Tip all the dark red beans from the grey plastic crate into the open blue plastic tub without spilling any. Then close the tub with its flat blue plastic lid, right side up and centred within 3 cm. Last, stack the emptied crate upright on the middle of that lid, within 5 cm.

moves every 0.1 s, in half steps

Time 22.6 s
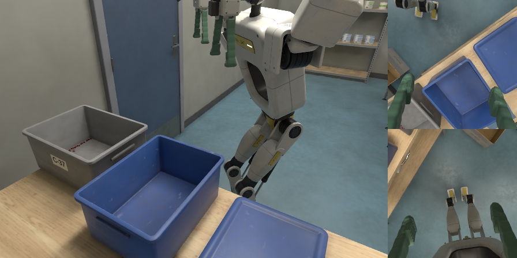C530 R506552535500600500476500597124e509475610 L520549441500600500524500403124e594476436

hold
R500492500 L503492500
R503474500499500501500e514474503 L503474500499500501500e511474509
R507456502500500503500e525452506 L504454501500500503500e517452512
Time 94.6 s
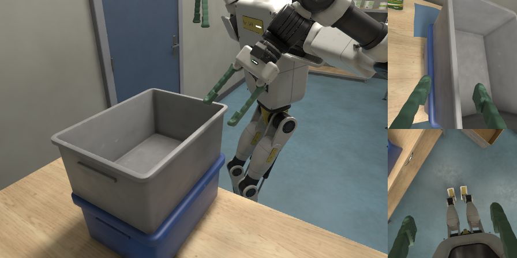C530 R506537535500600500476500597124e521457610 L517571395440578482433463564072e626537399

L607476538491502508500e634484549
L594482534491502506500e618476550
L558490522496502504500e573482538
L518500510e531494517
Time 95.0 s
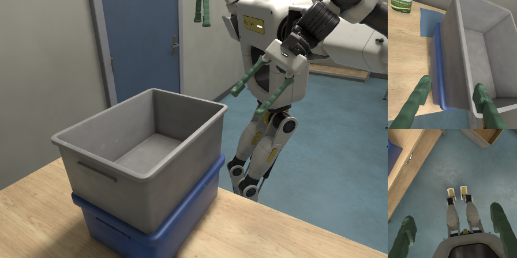C530 R507536536499600500476500597124e521457610 L534567401436574478435464567072e648534408

hold
L494504497
hold
hold
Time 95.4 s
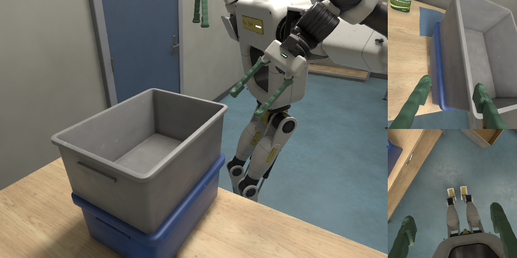C530 R506537535500600500476500597124e521457610 L533568401436574479435463567072e649534409

hold
L501500501
L500500500
hold
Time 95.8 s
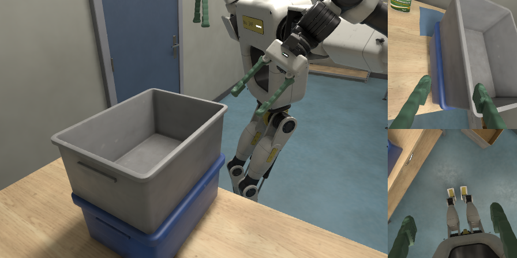C530 R506537535500600500476500597124e521457610 L533568401436574479435463567072e649534409

hold
hold
hold
hold
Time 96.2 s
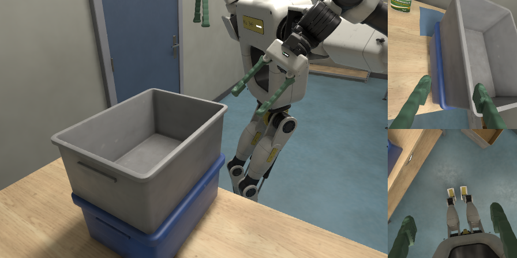C530 R507536535500600500476500597124e521457610 L534567401436574479435463567072e649534409

hold
hold
hold
hold
hold
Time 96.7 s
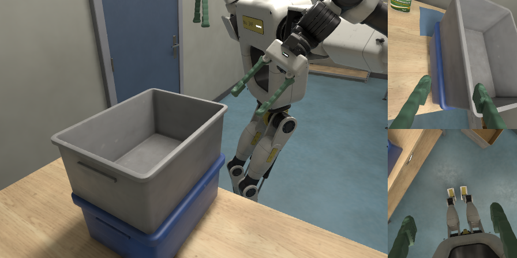C530 R506536535500600500476500597124e521457610 L533568401436574479435463567072e649534409

hold
hold
hold
hold
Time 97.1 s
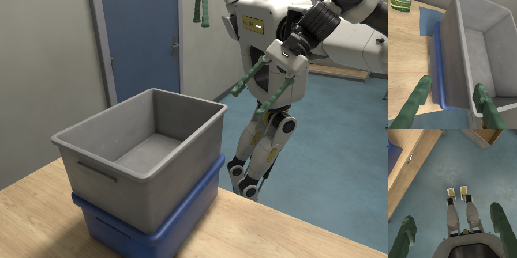C530 R506536535500600500476500597124e521457610 L533568401436574479435463567072e649534409

hold
hold
hold
hold
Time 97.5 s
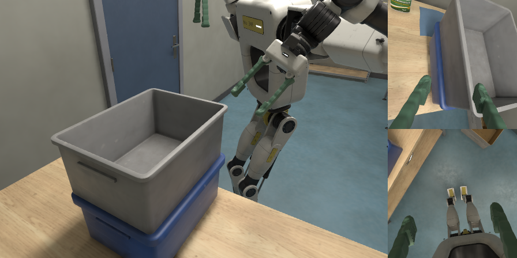C530 R506536535500600500476500597124e521457610 L533568401436574479435463567072e649534409

done
